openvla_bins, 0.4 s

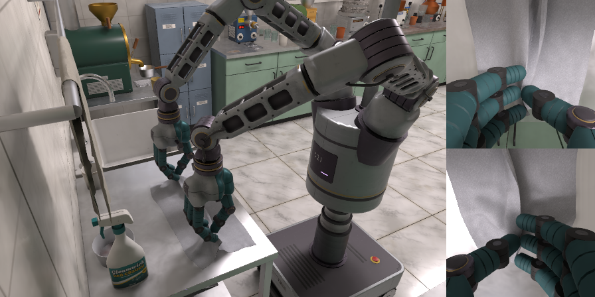R -199 89 1312, 1 85 52, -90 23 -37, 0, tips 0 -15 231, 37 5 233, 0 11 236, -37 1 233. L -42 256 1034, 0 86 52, 90 -22 37, 0, tips 0 15 232, 37 -4 233, 0 -12 235, -37 -2 233. Camera 1695, 0 -86 -52

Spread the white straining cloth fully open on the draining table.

129 126 128 128 128 128 0 128 128 128 128 128 128 128 128 128 128 128 128 129 127 127 128 128 128 0 128 128 128 128 128 128 128 128 128 128 128 128
